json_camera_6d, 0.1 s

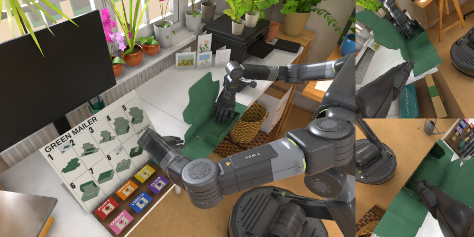R 278 -56 1249, 31 36 88, -53 84 -15, 30, tips 56 104 74, 27 143 97, 4 154 102, -18 145 97, -40 123 85. L -36 171 1035, -1 76 65, -48 56 -67, 29, tips 56 -104 74, 26 -143 97, 4 -153 102, -18 -145 97, -40 -123 85. Base. Camera 1609, -2 -72 -69
{"right": {"position": [0.278, -0.056, 1.249], "rotation": [0.792, 0.417, -0.447, -0.527, 0.835, -0.155], "gripper": 0.030, "thumb": [0.056, 0.104, 0.074], "index": [0.027, 0.143, 0.097], "middle": [0.004, 0.154, 0.102], "ring": [-0.018, 0.145, 0.097], "little": [-0.040, 0.123, 0.085]}, "left": {"position": [-0.036, 0.171, 1.035], "rotation": [0.876, 0.322, -0.358, -0.482, 0.565, -0.670], "gripper": 0.029, "thumb": [0.056, -0.104, 0.074], "index": [0.026, -0.143, 0.097], "middle": [0.004, -0.153, 0.102], "ring": [-0.018, -0.145, 0.097], "little": [-0.040, -0.123, 0.085]}, "base": [0.000, 0.000, 0.000]}

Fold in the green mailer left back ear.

{"right": {"position": [0.282, -0.053, 1.256], "rotation": [0.788, 0.413, -0.456, -0.509, 0.854, -0.106], "gripper": 0.014, "thumb": [0.056, 0.104, 0.074], "index": [0.027, 0.143, 0.097], "middle": [0.003, 0.145, 0.111], "ring": [-0.018, 0.145, 0.098], "little": [-0.040, 0.123, 0.085]}, "left": {"position": [-0.040, 0.168, 1.039], "rotation": [0.876, 0.322, -0.358, -0.481, 0.564, -0.671], "gripper": 0.029, "thumb": [0.055, -0.104, 0.074], "index": [0.026, -0.143, 0.097], "middle": [0.004, -0.153, 0.101], "ring": [-0.018, -0.145, 0.098], "little": [-0.040, -0.123, 0.085]}, "base": [0.000, 0.000, 0.000]}
